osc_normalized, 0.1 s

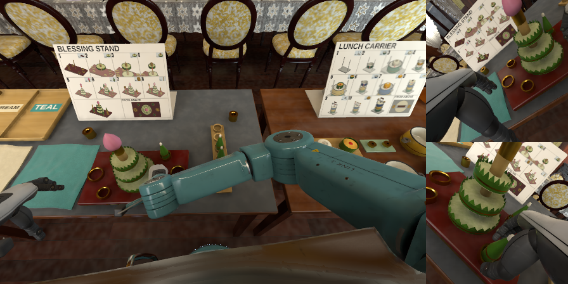R 348 131 57, -5 16 -99, 100 6 -4, 46, tips 15 17 124, 21 78 125, 4 77 125. L 295 379 144, 0 0 -100, -100 0 0, 96, tips 15 12 123, 21 -106 124, 4 -106 125. Base. Head -8 55. Camera 121 -10 609, 57 -8 -82, -14 -99 0

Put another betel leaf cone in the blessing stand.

[0.000, 0.000, 0.050, 0.000, 0.000, 0.000, 0.04, 0.000, 0.000, 0.000, 0.000, 0.000, 0.000, 0.000, 0.000, 0.000, 0.052, 0.011, 0.019, -0.014, 0.002, -0.028, -0.81, 0.000, -0.037, 0.000, 0.000, 0.038, 0.000, 0.000, 0.037, 0.000, 0.000, 0.000, 0.000, 0.000, 0.000]
